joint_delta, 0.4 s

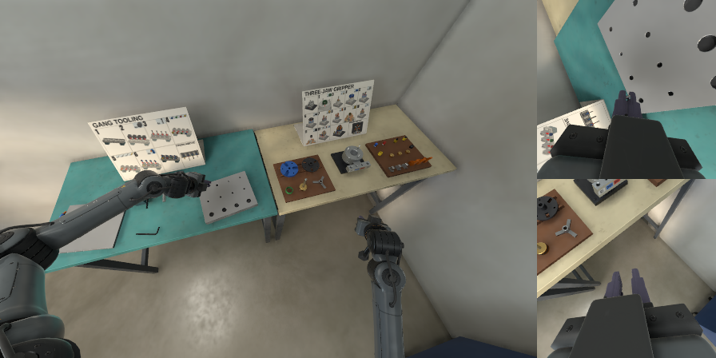R joints -3 12 -3 112 -2 -71 10, 531 -294 984, 61 -11 -79, -4 -99 11, 20. L joints 29 65 -49 100 -39 -30 1, 537 392 959, 55 -3 -84, -84 6 -55, 5. Torso joints 558. Base. Head 15 60. Camera 225 17 1676, 49 13 -86, 26 -97 0

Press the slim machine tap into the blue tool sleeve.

R499501498501502500501500 L447563437575685403272495 B500500500
